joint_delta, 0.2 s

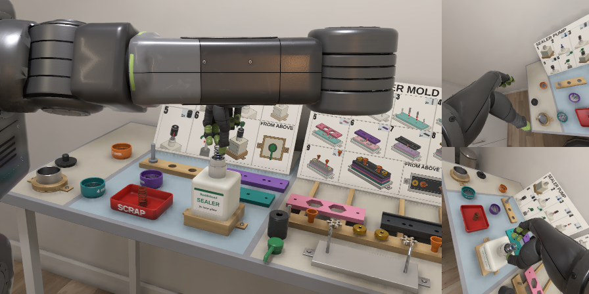R joints 65 101 -72 123 88 -44 3, 357 -406 182, 0 0 -100, 94 34 0, 39, tips 15 20 124, 24 74 125, 6 74 125, -10 40 66, -21 39 59. L joints 103 -8 -50 68 46 -115 56, 497 -81 471, 0 0 -100, -100 0 0, 96, tips 15 12 123, 21 -106 124, 4 -106 125, -13 -107 122, -28 -104 102. Torso joints 317. Camera -523 -413 516, 93 0 -36, 2 -100 5

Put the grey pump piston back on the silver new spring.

R508502518500516477496501t500500500i500500500m500500500r500500500l500500499
